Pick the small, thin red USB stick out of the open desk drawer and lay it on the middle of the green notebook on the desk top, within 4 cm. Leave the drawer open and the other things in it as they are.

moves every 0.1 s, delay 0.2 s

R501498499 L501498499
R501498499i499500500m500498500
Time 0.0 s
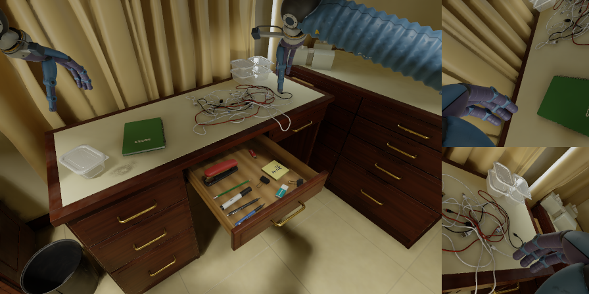C540 R545573422500600500521500598116t515473639i523611642m506611642r489611637e631548318 L390570396500600500479500402116t515527639i523389642m506389642r489389637e330594296

Ri497500500m499475498r500488501
Ri495500500m499442479r499450491
Ri494500500m500433453r500428464
Ri495500500m501455450r502440437
Rm502482463r502472446
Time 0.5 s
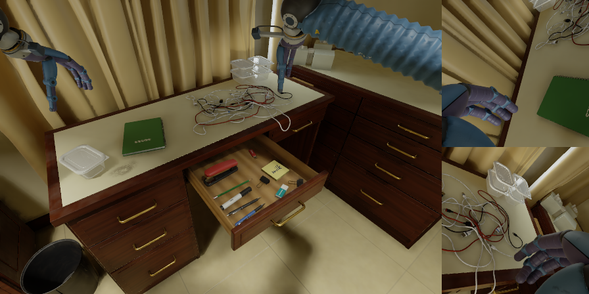C540 R545573422500600500520500598093t515473639i518611642m505552619r489559626e631548318 L390570396500600500479500402116t515527639i523389642m506389642r489389637e330594296

hold
Rm500499492r501500492
Rt504502501i502500500m500500497
Rt507508503i508494501
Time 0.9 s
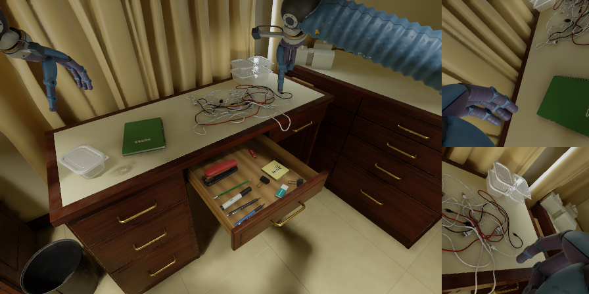C540 R545573422500600500520500598085t515473639i515611642m507534582r491531572e631548318 L390570396500600500479500402116t515527639i523389642m506389642r489388637e330594296

Rt503505501
Rt497505500i505493500
Rt495508502i501494499
Rt497510504i500495499
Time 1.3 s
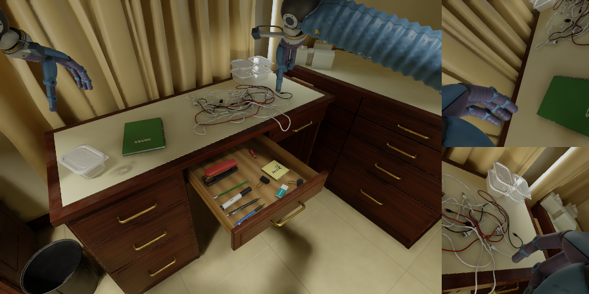C540 R545573422500600500520500598075t519480641i523604643m507534581r491532571e631548318 L390570396500600500479500402116t515527639i523389642m506389642r489388637e330594296

Rt500511504i500497500
Rt501510503
Rt501510502i500499500
Rt501509502
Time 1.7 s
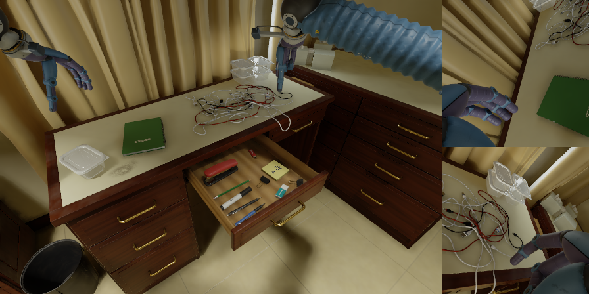C540 R545573422500600500520500598060t516492645i523599642m507534581r491532571e631548318 L390570396500600500479500402116t515527639i523389642m506389642r489388637e330594296

Rt501510502
Rt501510501
Rt502511501
Rt502513500
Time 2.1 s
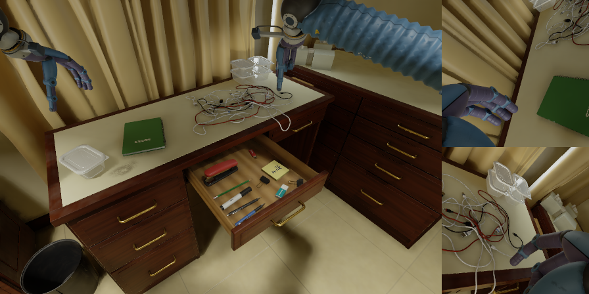C540 R545573422500600500520500598048t518504647i523598642m507534581r491532571e631548318 L390570396500600500479500402116t515527639i523389642m506389642r489388637e330594296

Rt502516499
R501498498t502517499
R501497498t502521498
R501496498t503523498
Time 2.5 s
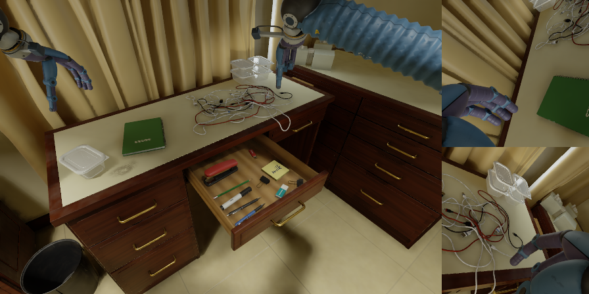C540 R545573422500600500520500598030t520521647i523598642m507535580r491532571e631548318 L390570396500600500479500402116t515527639i523389642m506389642r489388637e330594296

R501497498t503522497
Rt502516497
hold
Rt500503499
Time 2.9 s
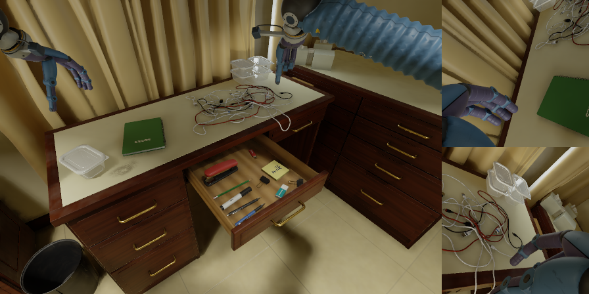C540 R545573422500600500520500598004t524548644i523598642m507535580r491532571e631548317 L390570396500600500479500402116t515527639i523389642m506389642r489388637e330594296

R500504497501503501500
R498511494502506502500
R496519491504510503500
R494524489505512504500
